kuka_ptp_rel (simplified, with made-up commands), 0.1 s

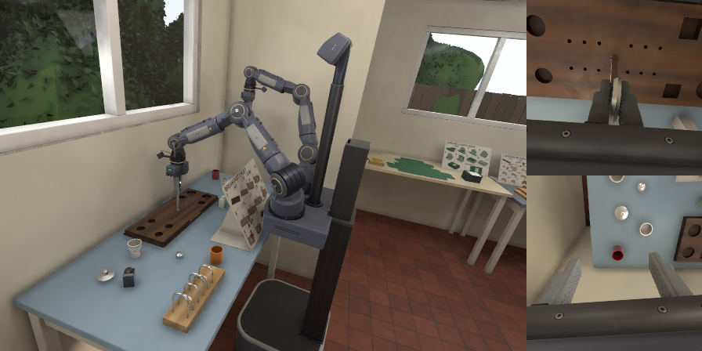R joints 11 24 22 55 -29 104 -8, 500 -320 463, 0 0 -100, -18 98 0, 77. L joints -28 61 -54 73 29 61 165, 583 211 152, 0 0 -100, 7 -100 0, 9. Torso joints 595. Base. Camera -174 1153 721, 31 -87 -37, -92 -38 11

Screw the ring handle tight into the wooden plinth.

R: GRIP(77.1)
L: GRIP(49.0)
